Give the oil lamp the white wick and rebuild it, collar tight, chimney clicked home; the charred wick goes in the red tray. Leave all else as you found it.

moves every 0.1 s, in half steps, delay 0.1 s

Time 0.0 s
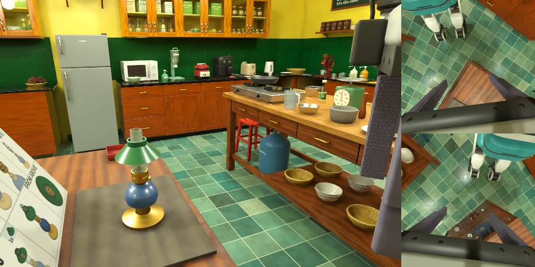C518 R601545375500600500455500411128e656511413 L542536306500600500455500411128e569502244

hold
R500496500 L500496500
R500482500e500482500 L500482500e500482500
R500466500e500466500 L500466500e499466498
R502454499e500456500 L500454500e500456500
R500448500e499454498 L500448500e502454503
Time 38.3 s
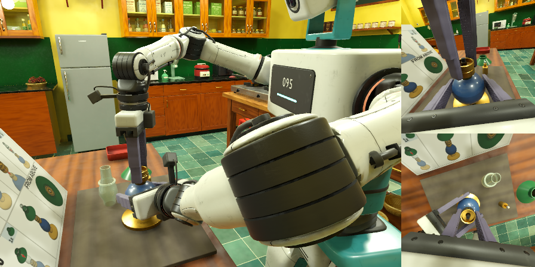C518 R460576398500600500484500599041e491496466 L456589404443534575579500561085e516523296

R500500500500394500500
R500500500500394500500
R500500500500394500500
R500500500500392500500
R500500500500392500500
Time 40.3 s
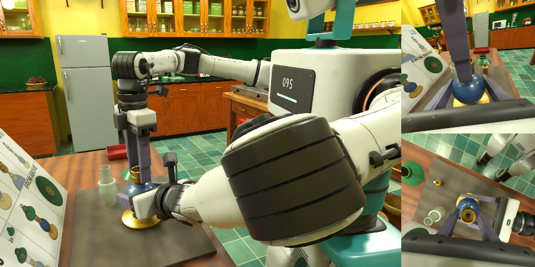C518 R461575398500600500561500421054e488508468 L456589404443534575579500561085e516523296

R500500500500546500500
R500500500500586500500
R500500500500604500500e502484496
R500500500500608500500
R500500500500608500500
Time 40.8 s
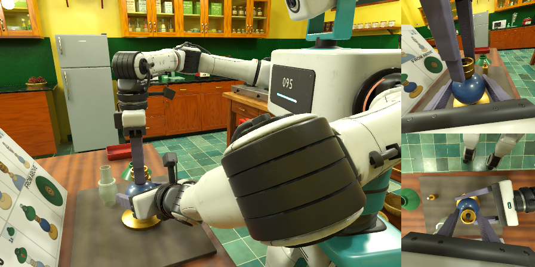C518 R461575398500600500501500400053e488506468 L456589404443534575579500561085e516523296

R500500500500606500500
R500500500500606500500
R500500500499608498500
R500500500499608498500
R498500501500606500500e504484499
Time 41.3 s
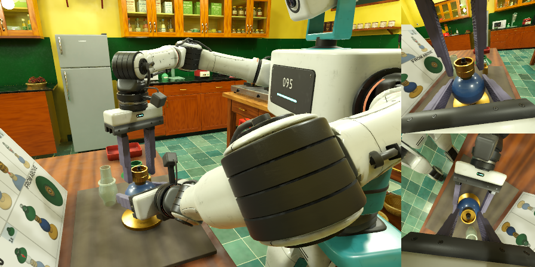C518 R461575398500600500421500438053e489504467 L456589404443534575579500561085e516523296

R500500500500606500500
R500500500500606500500
R500500500500606500500
R500500500500608500500
R500500500500608500500
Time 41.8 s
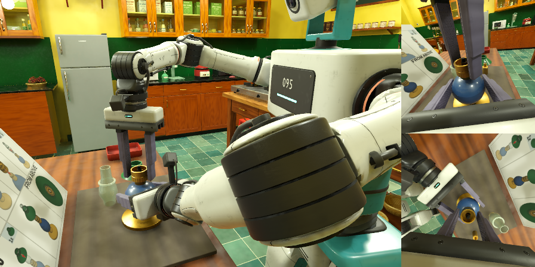C518 R460575398500600500406500535053e490501467 L456589404443534575579500561085e516523296

R500500500500606500500e506478495
R500500500501606502500
R500500500500606500500
R500500500500606500500
R500500500500608500500
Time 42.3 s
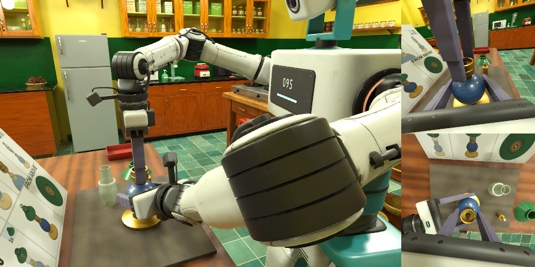C518 R461575398500600500480500598053e491496466 L456589404443534575579500561085e516523296

R500500500500608500500
R500500500500606500500
R500500500500606500500
R500500500500606500500e509476488
R500498500500606500500
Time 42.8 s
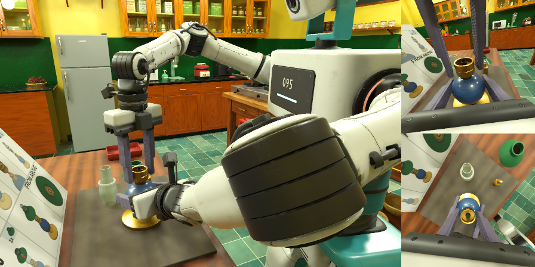C518 R461576398500600500580500560053e493490463 L456589404443534575579500561085e516523296

R500500500500600500500
R500500500500562500500
R500500500500522500500
hold
R500500500500498500476
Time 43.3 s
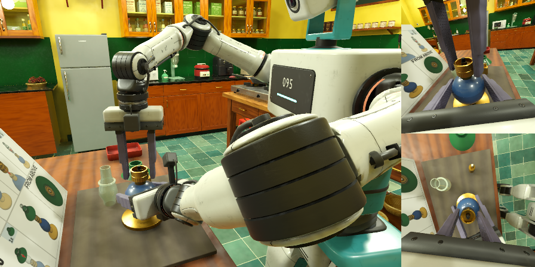C518 R460575398500600500600500506053e494487462 L456589404443534575579500561085e516523296

hold
hold
hold
hold
hold
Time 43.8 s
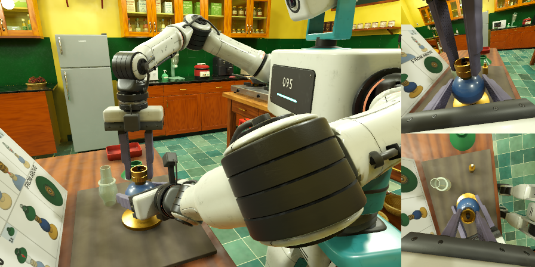C518 R460575398500600500600500506041e494487462 L456589404443534575579500561085e516523296

hold
hold
R500500500500456500500
R500500500500410500500
R500500500500394500500
R500500500500394500500
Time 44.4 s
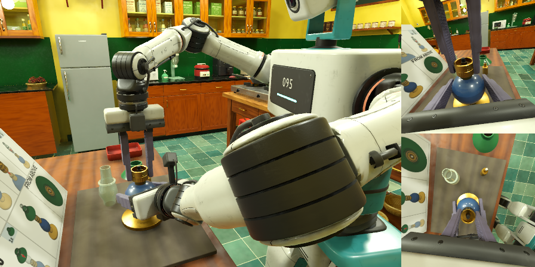C518 R460575398500600500588500548040e493489463 L456589404443534575579500561085e516523296

R500500500500394500500
R500500500500392500500
R500500500500392500500
R500500500500394500500e495512504
R500500500500394500500
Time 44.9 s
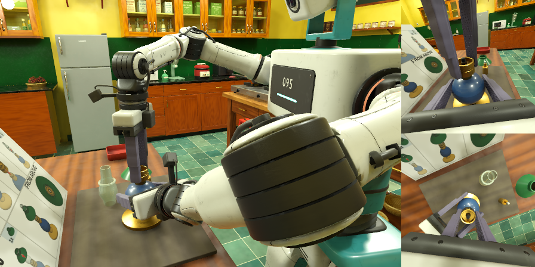C518 R460575398500600500495500600040e491496466 L456589404443534575579500561085e516523296

R500500500500394500500
R500500500500394500500
R500500500500392500500
R500500500500392500500
R500500500500394500500
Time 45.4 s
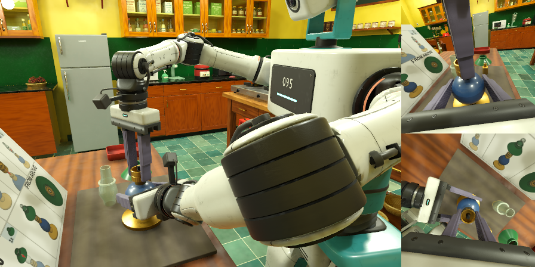C518 R460575398500600500417500556040e490500467 L456589404443534575579500561085e516523296

R500500500500394500500e498508501
R500500500500392500500
R500500500500392500500
R500500500500394500500
R500500500500394500500
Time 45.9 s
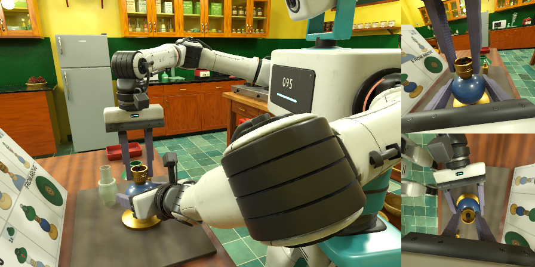C518 R461575398500600500413500450040e489504467 L456589404443534575579500561085e516523296

R500500500500392500500
R500500500500392500500e500506503
R500500500500394500500
R500500500500394500500
R500500500500392500500
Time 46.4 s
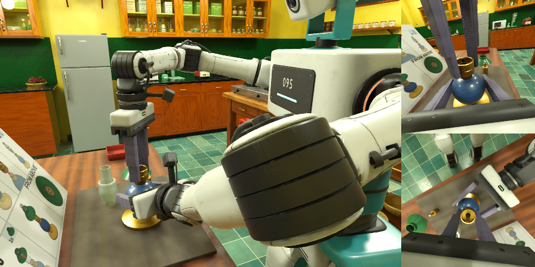C518 R461575398500600500487500401040e488506467 L456589404443534575579500561085e516523296

R500500500500392500500
R500500500500400500514
R500500500500438500513
hold
hold
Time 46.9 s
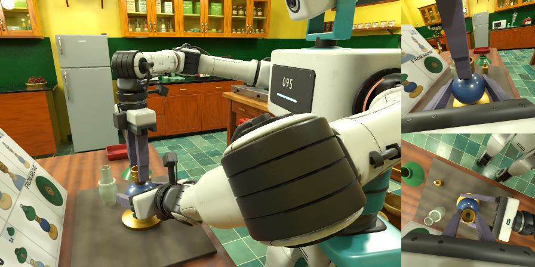C518 R460575398500600500561500421043e488509468 L456589404443534575579500561085e516523296

hold
hold
R500500500500506500500
R500500500500542500500e502492503
R500500500500580500500
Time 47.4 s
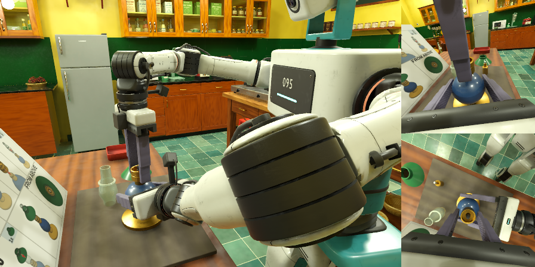C518 R461575398500600500556500417053e488509468 L456589404443534575579500561085e516523296

R498500501500596500500
R500500500500600500500
R500500500500600500500
R500500500500600500500e503488500
R500500500498600501500
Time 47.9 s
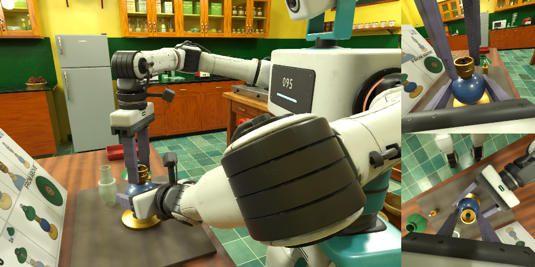C518 R460575398500600501468501405053e488507467 L456589404443534575579500561085e516523296

R500500500498600501500
R501502502499600498500
R500500500499600498500e503484498
R500500500500600500500
R500498500500600500500
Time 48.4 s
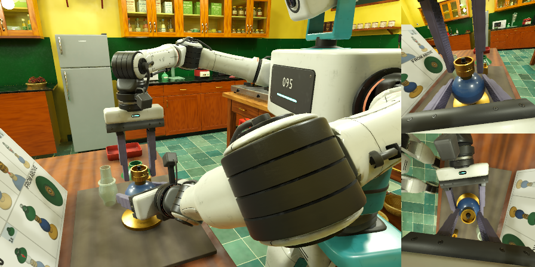C518 R460575398500600500404500472053e489503467 L456589404443534575579500561085e516523296

R500500500500600500500
R500500500500600500500
R500500500500600500500
R500500500500600500500
R500500500500598500500e505484496
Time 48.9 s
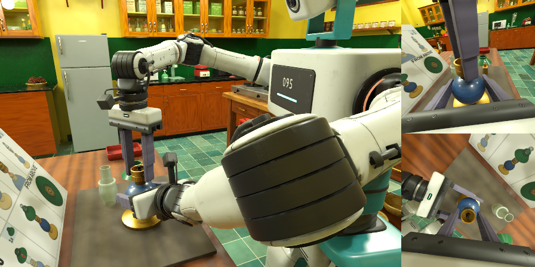C518 R461575398500600500428500569053e490500467 L456589404443534575579500561085e516523296

R498500501500598500500
R500500500500600500500
R500500500500594500500
R500500500500558500500
hold
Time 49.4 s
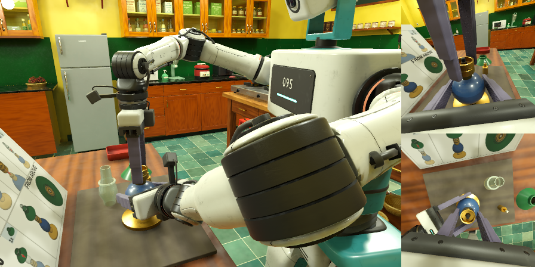C518 R460575398500600500499500600053e491496466 L456589404443534575579500561085e516523296

hold
R500500500500500500476
hold
hold
hold
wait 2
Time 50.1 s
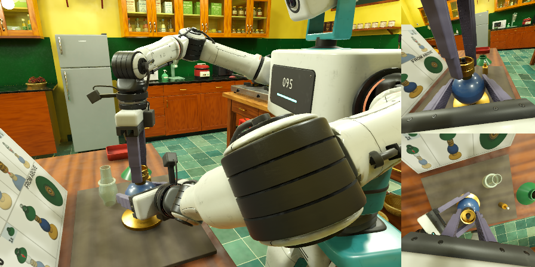C518 R460575398500600500502500600041e491496466 L456589404443534575579500561085e516523296

R500500500500492500500
R500500500500456500500
R500500500500420500500e498506501
R500498500500404500500
R500500500500400500500
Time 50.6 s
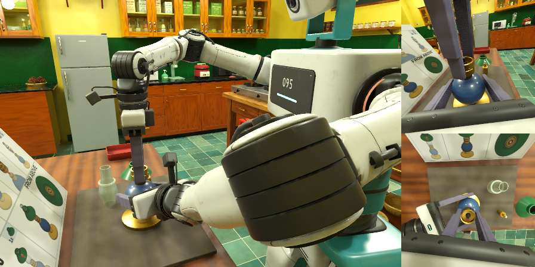C518 R460575398500600500462500592041e490498466 L456589404443534575579500561085e516523296

R500500500500400500500
R500500500500402500500
R500500500500400500500
R500500500500400500500
R500500500500400500500e498506501
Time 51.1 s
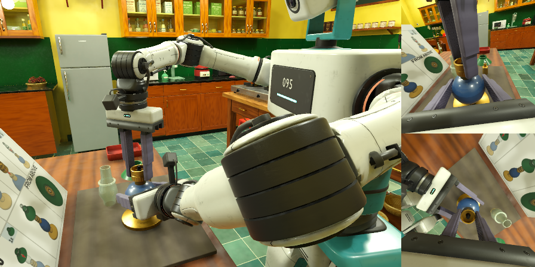C518 R460575398500600500405500531041e489501467 L456589404443534575579500561085e516523296

R500500500500400500500
R500500500500400500500
R500500500500400500500
R500500500500400500500
R500500500500400500500
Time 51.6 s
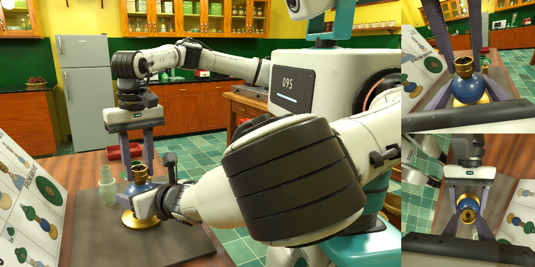C518 R460575398500600500420500441041e489504467 L456589404443534575579500561085e516523296

R500500500500400500500
R500500500500400500500
R500500500500400500500e501502504
R500500500500400500500
R500500500500400500500
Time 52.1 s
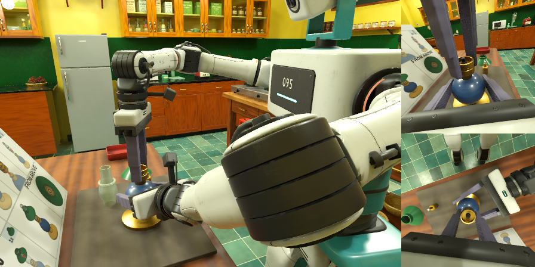C518 R460575398500600500502500400041e488507468 L456589404443534575579500561085e516523296

R500498500500408500500
R501494502500444500500
R500490500500480500500
R500492500
R500496500
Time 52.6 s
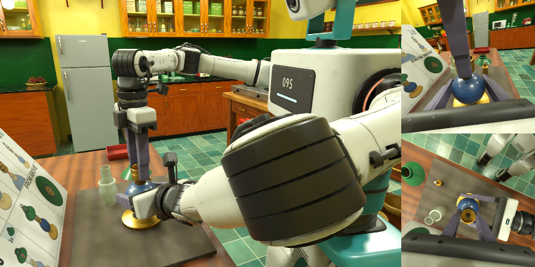C518 R461574398500600500561500421041e488508468 L456589404443534575579500561085e516523296

hold
hold
R500490500
R500478500500504500500
R500462500500516500500
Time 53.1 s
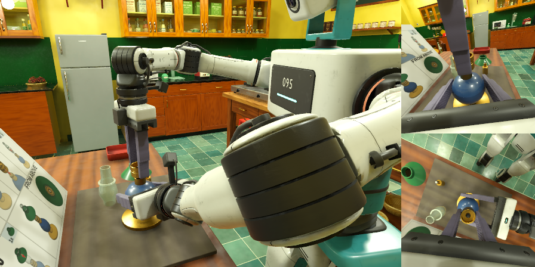C518 R460572398500600500561500421041e488507468 L456589404443534575579500561085e516523296

R501452502500530500500
R507456515500538500500
R516472533502540499500
R525500552500538500500
R533528566500538500500e514504575
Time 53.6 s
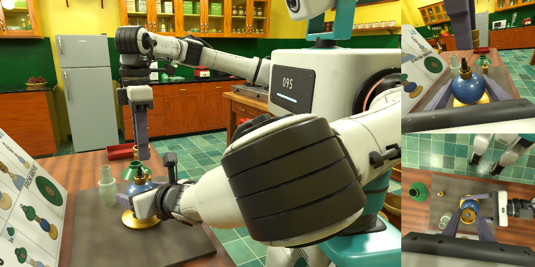C518 R463562403500600500534500406041e490502471 L456589404443534575579500561085e516523296

R538552572499538498500e518514579
R535566569500538497500
R532578561500538497500
R527584552502538499500
R522590541500538500500
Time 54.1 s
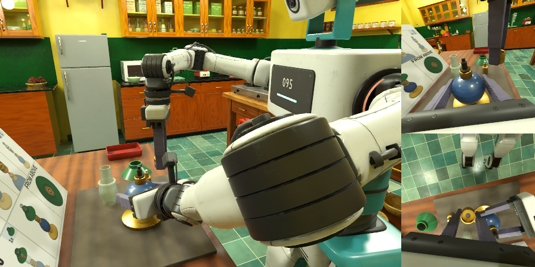C518 R472579421500600500498500400041e494507491 L456589404443534575579500561085e516523296

R514592532500538500500
R509582521500538500500
R505566509500538500500
R502542503500538500500e498516497
R500524500500536500500e498506497
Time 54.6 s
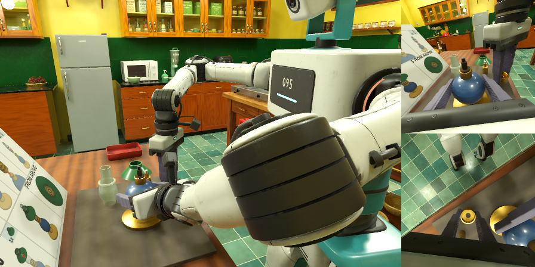C518 R475601427500600500462500408041e496518498 L456589404443534575579500561085e516523296

R499514498500522500500e499502498
R500510500
hold
R500500500
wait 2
R500500500500500500517
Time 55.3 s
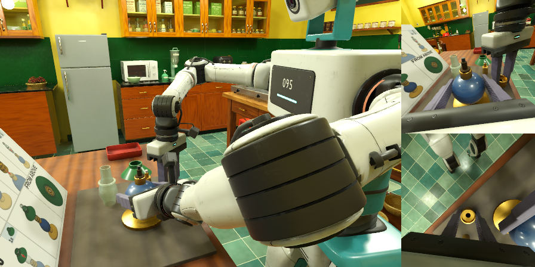C518 R475604427500600500450500414041e496519497 L456589404443534575579500561085e516523296

hold
hold
hold
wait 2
R500498500500502500500
R500490500500516500500
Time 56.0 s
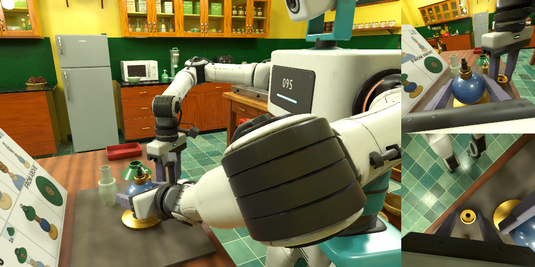C518 R475604427500600500449500414058e496519497 L456589404443534575579500561085e516523296

R500482500500532500500
R500468500500538500500
R500454500500538500500
R497430492500538500500
R492408483500538500476
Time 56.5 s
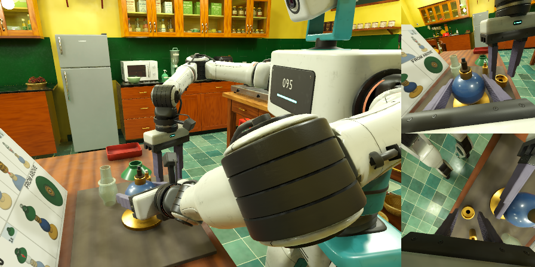C518 R475595427500600500426500433058e496516498 L456589404443534575579500561085e516523296

R484402469500538500500
R477406454500538500500e486448453
R471416439500538500500
R464426430500538500500
R462444424500538500500
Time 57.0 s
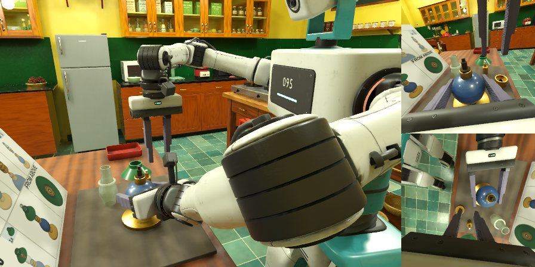C518 R469570415500600500406500465034e494503488 L456589404443534575579500561085e516523296

R460462422498538501500
R467492437498538501500
R477520457498538501500
R486538478500538503500
R495542494500534503500
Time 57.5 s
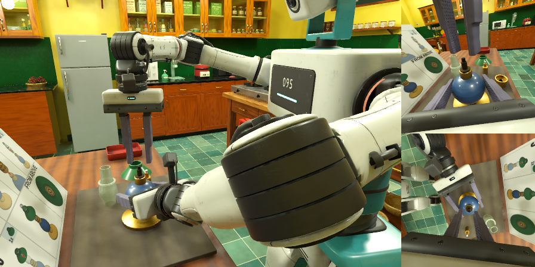C518 R461566398501600500400501501034e490500468 L456589404443534575579500561085e516523296

R500534500500522500500
R498524501
R500512500
hold
hold
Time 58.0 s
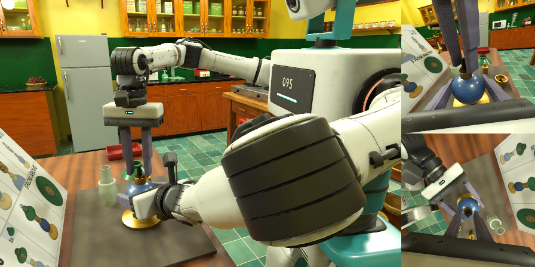C518 R461573398500600500401500514034e489503467 L456589404443534575579500561085e516523296

R500500500500500500472
hold
hold
hold
hold
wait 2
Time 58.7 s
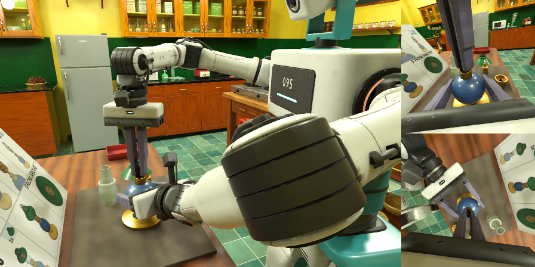C518 R461573398500600500401500514011e489503467 L456589404443534575579500561085e516523296

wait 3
R500488500
R500472500500502500500
R500454500500512500500
R498442504500526500500
R493448523500532500500
